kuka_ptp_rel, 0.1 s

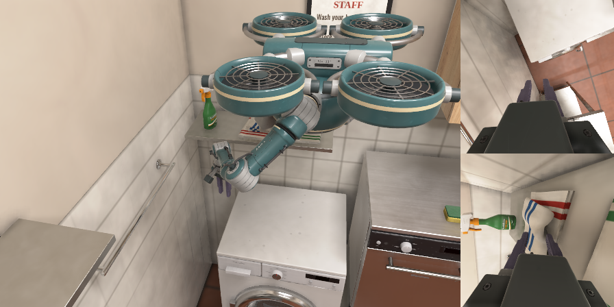R joints -41 -4 55 113 81 -49 18, 189 -407 1355, 83 -11 -54, -55 -4 -84, 38. L joints 44 35 -77 100 53 -71 -46, 298 93 1292, 6 -18 -98, -95 30 -11, 24. Torso joints 1093. Camera -40 1141 2225, 23 -79 -56, -97 -25 -5

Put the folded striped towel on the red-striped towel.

R: PTP_REL {A1 -1.08, A2 -0.69, A3 0.44, A4 0.83, A5 1.04, A6 -0.54, A7 -0.07}
R: GRIP(40.9)
